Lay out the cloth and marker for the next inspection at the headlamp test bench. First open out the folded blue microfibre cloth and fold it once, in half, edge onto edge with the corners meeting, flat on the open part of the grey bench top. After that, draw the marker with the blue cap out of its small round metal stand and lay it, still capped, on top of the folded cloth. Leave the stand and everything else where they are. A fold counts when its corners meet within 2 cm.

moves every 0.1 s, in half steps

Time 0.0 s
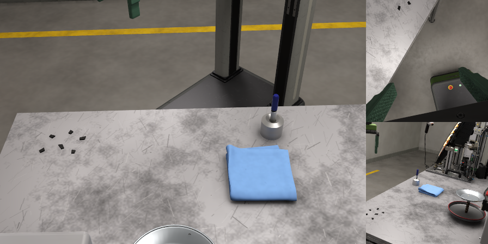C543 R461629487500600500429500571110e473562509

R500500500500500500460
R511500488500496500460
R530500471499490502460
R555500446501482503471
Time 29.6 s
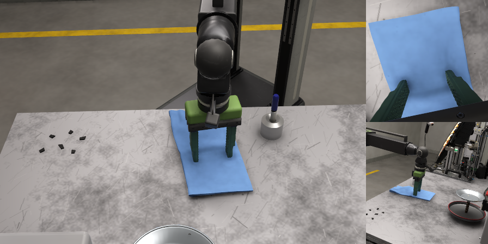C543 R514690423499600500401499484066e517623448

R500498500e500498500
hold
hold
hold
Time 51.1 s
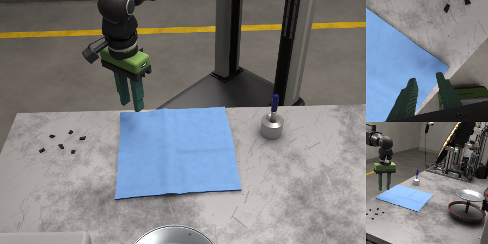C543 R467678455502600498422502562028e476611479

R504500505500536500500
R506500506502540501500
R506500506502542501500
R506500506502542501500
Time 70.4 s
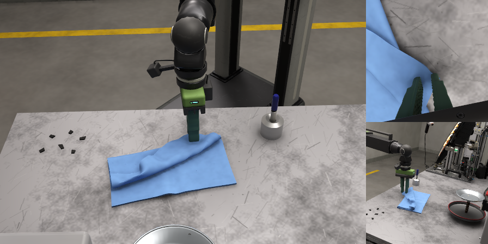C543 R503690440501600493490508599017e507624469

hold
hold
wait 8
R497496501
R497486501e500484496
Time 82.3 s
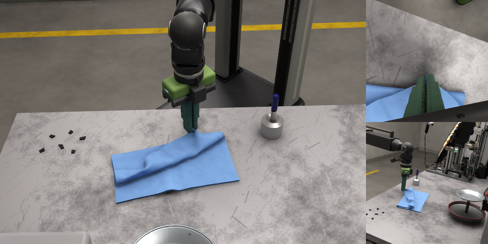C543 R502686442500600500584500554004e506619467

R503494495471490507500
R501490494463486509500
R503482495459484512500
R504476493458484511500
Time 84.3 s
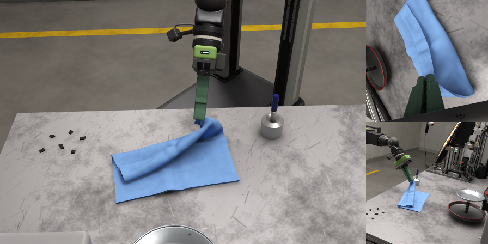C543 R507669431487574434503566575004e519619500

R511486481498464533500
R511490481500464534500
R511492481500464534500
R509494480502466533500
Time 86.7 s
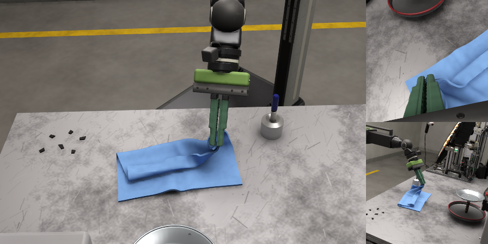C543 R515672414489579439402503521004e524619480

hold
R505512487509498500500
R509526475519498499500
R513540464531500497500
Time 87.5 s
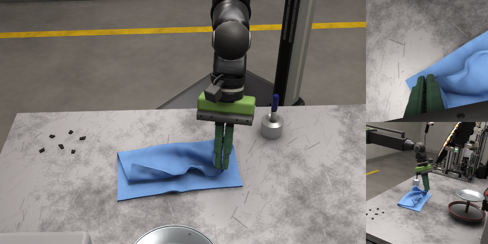C543 R518682407494594466402501522004e524619457

R509530484548500492500
R507522488541498493500
R506514489532498495500
R503508495520500497500
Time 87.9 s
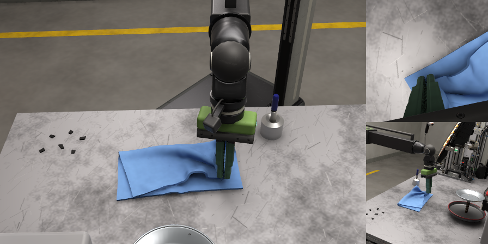C543 R519685405498599485402501521004e523619440

R502502496510500499500
hold
hold
hold
R498500499500500500540
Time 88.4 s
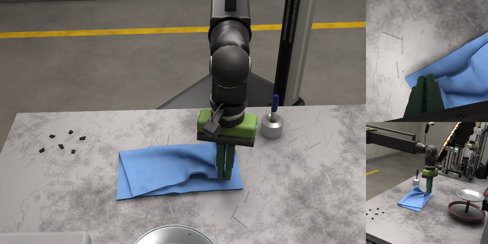C543 R520686405498599490402501522004e522619436

hold
hold
hold
hold
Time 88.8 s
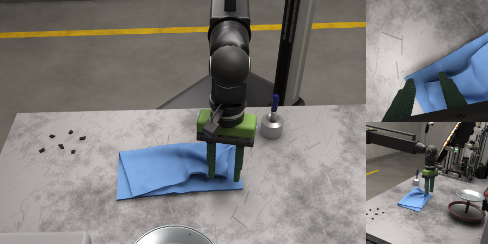C543 R519686405498599490402501522044e522619436

hold
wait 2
R500494500
R500482500e500482500
R500464500e500466500
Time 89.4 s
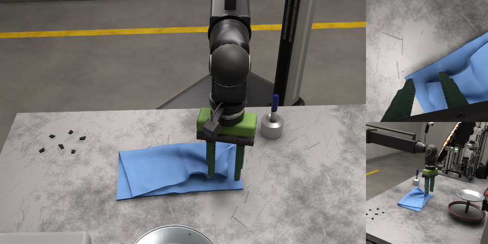C543 R519684405498599490402501522044e522618436

R499452502e500452500
R499450502e500450500
R500462500e500464500
R500480500
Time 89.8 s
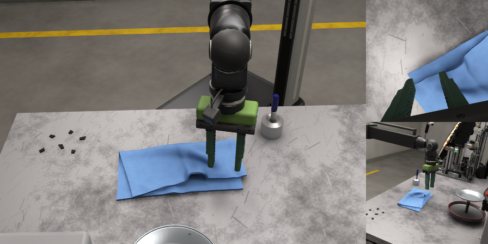C543 R519677405498599490402501522044e522611437

hold
hold
hold
R476500498500492500482
R449500497500484500500
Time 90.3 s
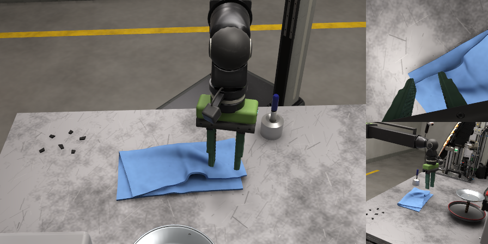C543 R519677405498599490402501521034e521610436

R413500496498474499500
R391500495498468499500
R378500495496464500500
R371498493496462500500
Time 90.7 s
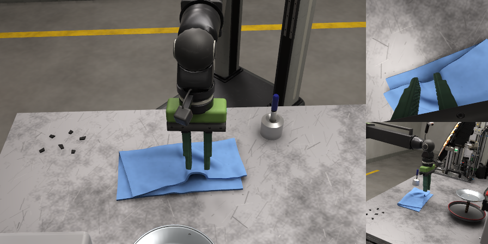C543 R503676404501599489400501504026e506610436

R369498494495462502500
R373498494495462502500
R391500495495468502500
R413500496497474501500
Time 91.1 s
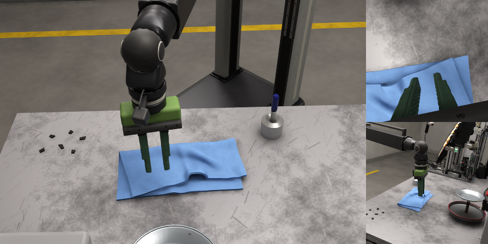C543 R483676403503599486401501483026e487610437

R446500498
R473498499499492502500
hold
hold
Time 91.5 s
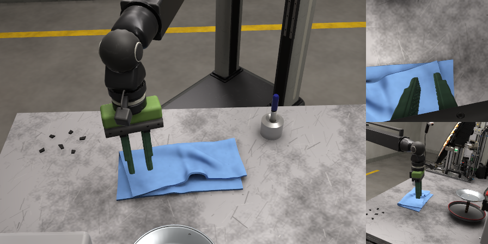C543 R476676403504599486403500476026e480610437

hold
hold
R500506500
R500518500e498518499
R500536500e498536499
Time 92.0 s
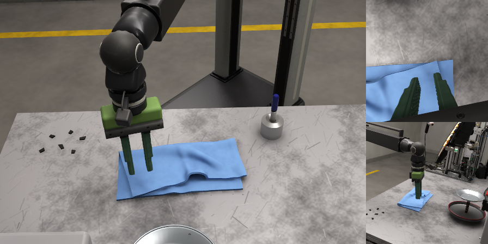C543 R476677403504599486403500476026e480611437

R500552500e498548499
R500558500e498556499
R500552500e498552499
R500536500e498536499
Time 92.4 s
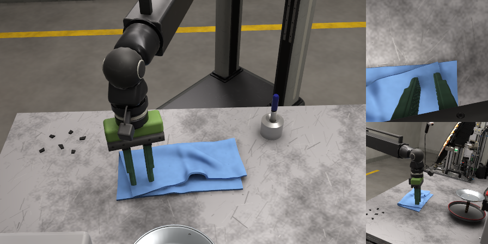C543 R476686403504599486403500476026e480619437

hold
hold
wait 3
R500502500
R500504500
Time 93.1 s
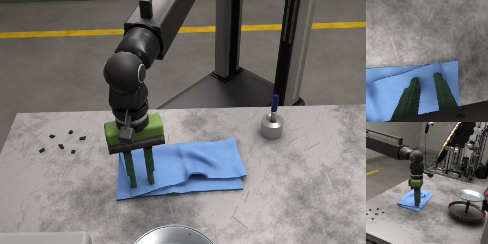C543 R476688403504599486403500476026e480621437

R500506500
R500508500
R500510500
R500510500
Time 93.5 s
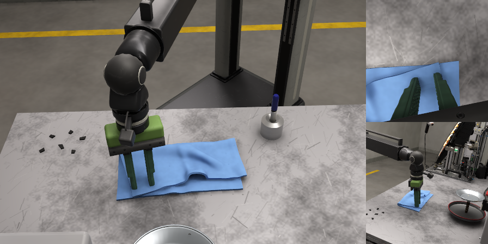C543 R476689403504599486403500476026e480623437

R500512500
R500500500e500500500
hold
hold
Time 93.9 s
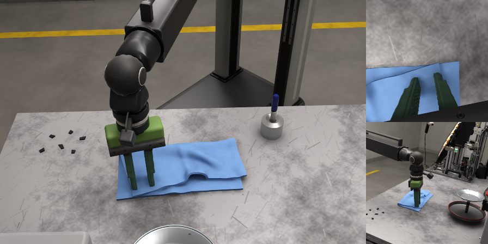C543 R476689403503599486403500476025e480623437

hold
hold
R500500500500500500474
R500500500
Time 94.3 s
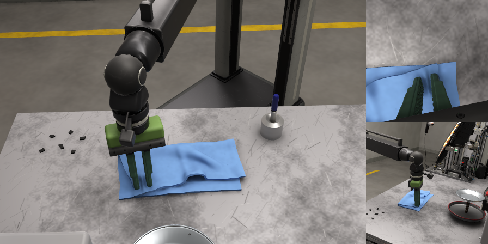C543 R476689403503599486403500476009e480623437

hold
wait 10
R498496499
R498486499e498486499
R500476500e500476500
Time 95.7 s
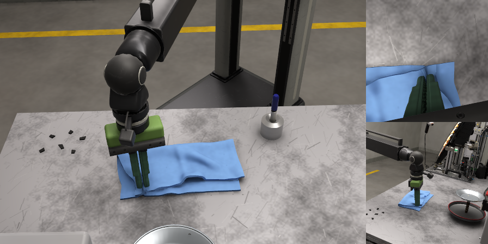C543 R476689403503599486403500476003e480622437

R500474500e500474500
Re500482500
hold
hold
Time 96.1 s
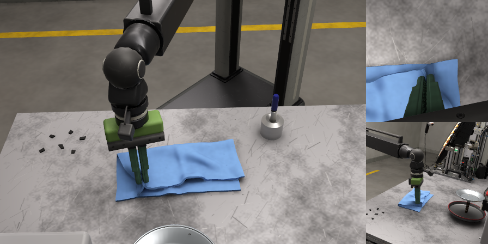C543 R476686403503599486403500476003e480619437

R500498500
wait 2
R493500496498504499500
R485498494496510498500
R474498493494518499500
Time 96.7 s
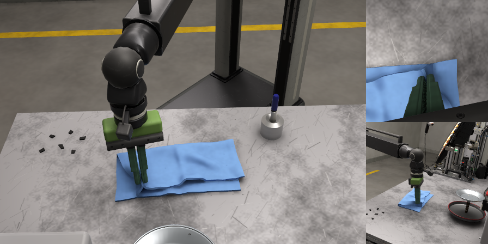C543 R475685403503599485402500478003e480619437

R470496493494522499500
R471496491494520499500
R476498494494516499500
R484498496496512500500
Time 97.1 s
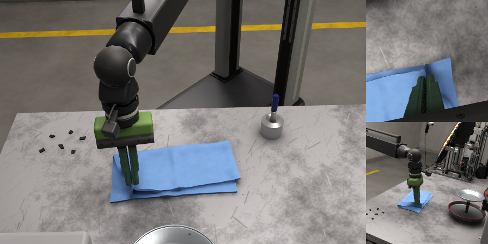C543 R470685401502598481401500489003e476619438

hold
hold
R498500499
hold
hold
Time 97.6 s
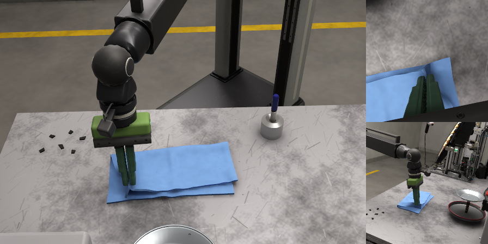C543 R469685401502598480400500492003e476619439

R500500500500500500539
hold
hold
hold
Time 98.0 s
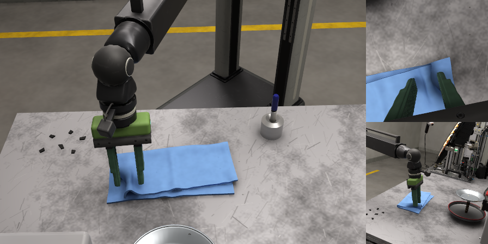C543 R469685401502598480400500492042e476619438

hold
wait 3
R500496500
R500484500e498484499
R500468500e498470499
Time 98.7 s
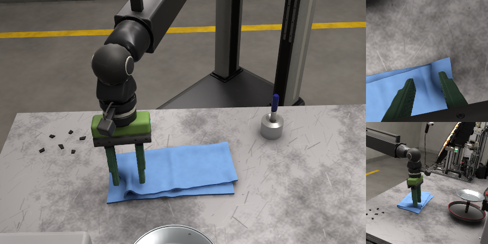C543 R469683401502598480400500492042e476618439

R500460500e498460499
R500464500e498464499
hold
hold
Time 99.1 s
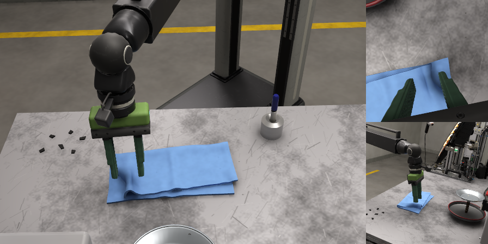C543 R469678401502598480400500492042e476613438

hold
hold
R500504500
R500514500e500514500
R500532500e498532499
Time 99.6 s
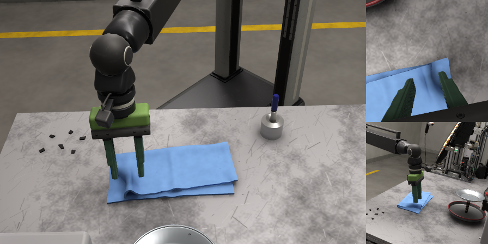C543 R469679401502598480400500492042e476613438

R500546500e498546499
R500554500e498554499
R500546500e498546499
R500530500e498530499
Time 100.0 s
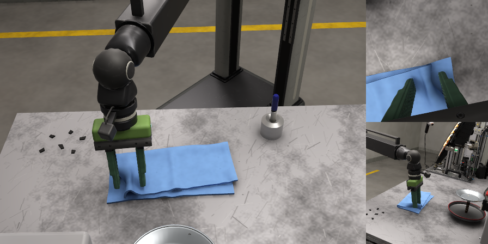C543 R469687401502598480400500492042e476621439

hold
hold
hold
R500500500500500500460
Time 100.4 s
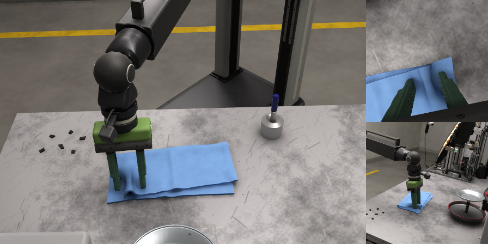C543 R469688401502598480400500492042e476623439

R500500500500500500460
R500500500500500500462
hold
hold
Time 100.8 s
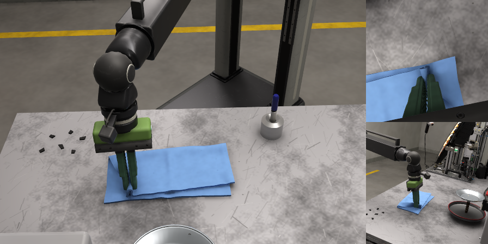C543 R469688401502598480400500492005e476623439

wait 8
R498496499
R498482499e498484499
R500468500e498468499
R499458502e500460500
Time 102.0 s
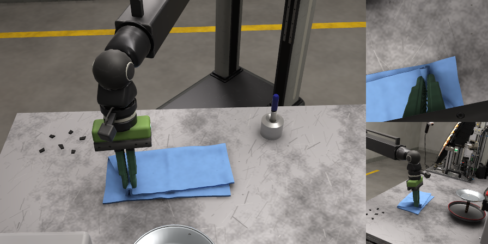C543 R469686401502598480400500492005e476621438

R500464500e500464500
R500478500e500478500
hold
hold
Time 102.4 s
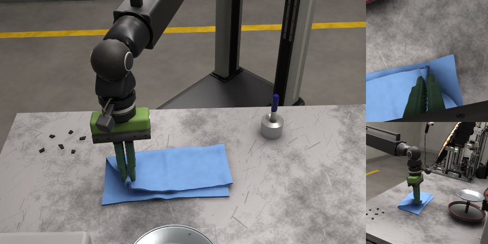C543 R469682401502598480400500492005e476616439

hold
hold
R500500500500500500540
R500500500500500500540
R500500500500500500540
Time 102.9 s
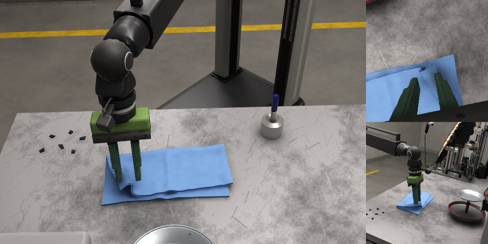C543 R469682401502598480400500492028e476616439

R500500500500500500536
hold
hold
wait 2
R517500502503508499463
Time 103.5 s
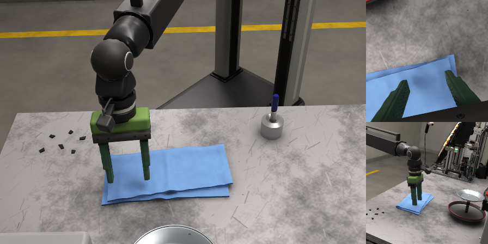C543 R469682401502598480400500492064e476616439

R538502505505516498500
R564502508509528496500
R579502509510534494500
R591504509512538495500
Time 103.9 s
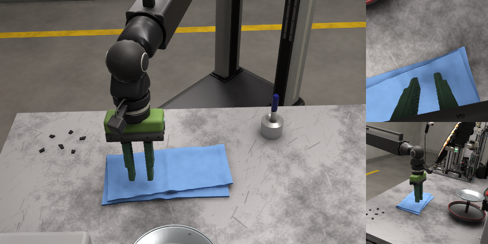C543 R478682402501599484400502504027e484616437

R594504511512540495500
R597504510512542495500
R596502512512542495500
R596502512514542496500
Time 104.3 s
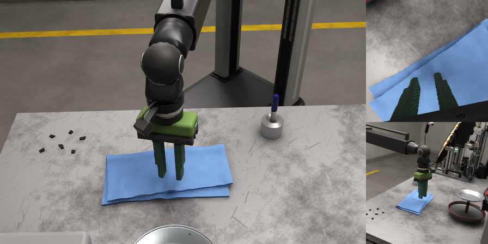C543 R493683404501599490404503528027e498616435

R596502512513542498500
R596500512513542498500
R594500511512540500500
R579500509510536499500
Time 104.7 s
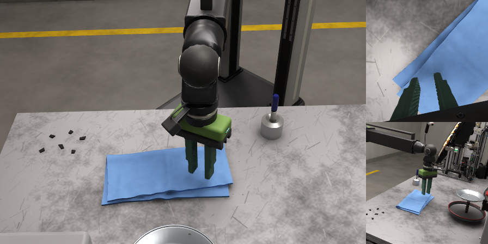C543 R509683405500600497413502550027e512616433

R564500508507528499500
R538500505505518498500
R521500503503508499500
hold
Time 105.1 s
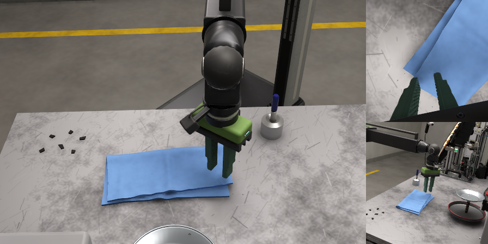C543 R517683406500600500420500561027e519616431

hold
hold
R500502500
R498510499e500510500
R498522499e500522500
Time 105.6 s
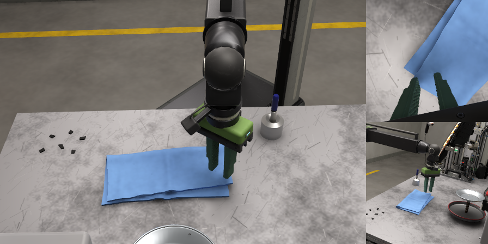C543 R518684406500600500420500561027e520616431

R500532500e500532500
R500532500e500532500
hold
hold
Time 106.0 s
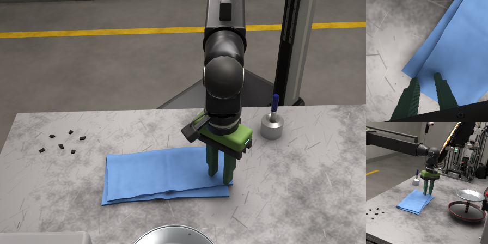C543 R518688406500600500420500561027e519621431

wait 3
R500502500
R500504500
R500506500
R500508500
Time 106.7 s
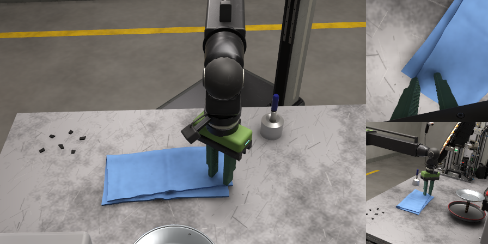C543 R518689406500600500420500561027e519622431

R500508500
R500510500
R500510500
R500500500e500500500
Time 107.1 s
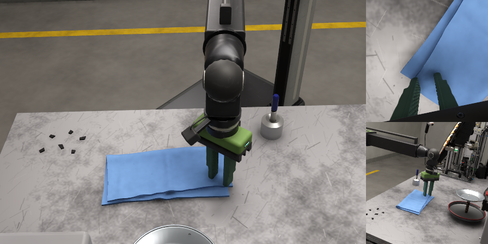C543 R518690406500600500420500561026e519623431

hold
hold
hold
hold
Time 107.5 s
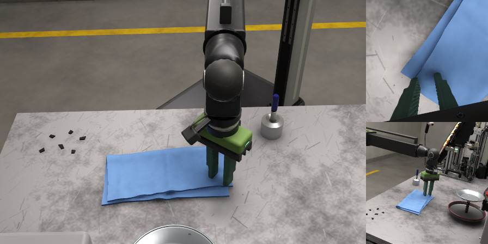C543 R518690406500600500420500561027e520623431

R500500500500500500473
hold
hold
hold
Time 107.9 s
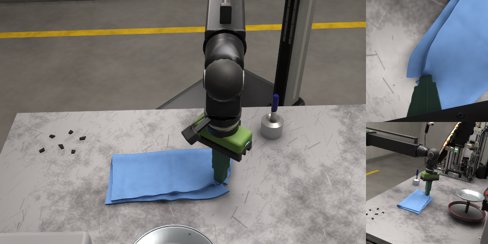C543 R518690407500600500420500561000e520623431

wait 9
R501496498
R501484498e498482499
R501470498e498468499
R500462500e498462499
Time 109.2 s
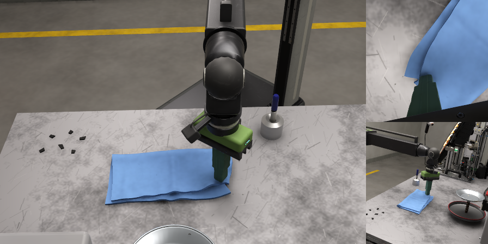C543 R518688406500600500420500561000e520621431

R500466500e498468499
hold
hold
hold
